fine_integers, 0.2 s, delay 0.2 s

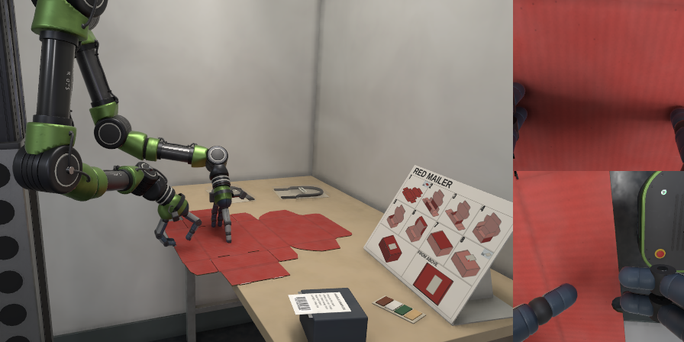R 328 -46 26, 18 0 -98, -98 0 -18, 32, tips 0 -26 130, 12 24 130, -12 24 131. L 481 35 17, 1 0 -100, 0 -100 0, 126, tips 0 74 146, 12 -72 147, -12 -72 147. Base. Camera 105 -1275 553, 34 91 -24, 94 -35 2
32822,-4570,2579,-21245,21252,-1932,3242,0,-2553,12986,1152,2389,13007,-1151,2410,13066,48144,3517,1733,-31402,56,-83,12610,0,7444,14576,1151,-7212,14731,-1152,-7217,14734,0,0,0

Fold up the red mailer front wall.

33235,-4575,2391,-21271,21276,-1884,3287,0,-2569,12994,1152,2416,13019,-1151,2398,13044,48325,3562,1127,-31482,24,66,12552,0,7348,14604,1151,-7096,14832,-1152,-7112,14763,134,-4,1
